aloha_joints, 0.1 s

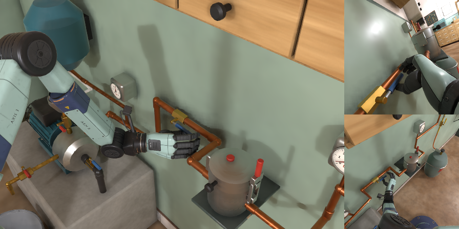R joints 16 60 -19 103 69 -71 53, 428 -473 838, 52 -83 -23, -73 -56 39, 40, tips 14 19 124, 21 74 125, 4 74 125, -12 75 122, -28 77 109. Camera -339 -462 1572, 76 5 -65, 4 -100 -2
[0.287, 1.039, -0.336, 1.803, 1.210, -1.234, 0.917, 0.41, 0.014, 0.019, 0.124, 0.021, 0.074, 0.125, 0.004, 0.074, 0.125, -0.012, 0.075, 0.122, -0.028, 0.077, 0.109]

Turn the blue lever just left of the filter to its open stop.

[0.284, 1.035, -0.344, 1.804, 1.205, -1.240, 0.909, 0.26, 0.017, 0.023, 0.124, 0.021, 0.074, 0.125, 0.004, 0.075, 0.126, -0.012, 0.075, 0.122, -0.028, 0.077, 0.109]
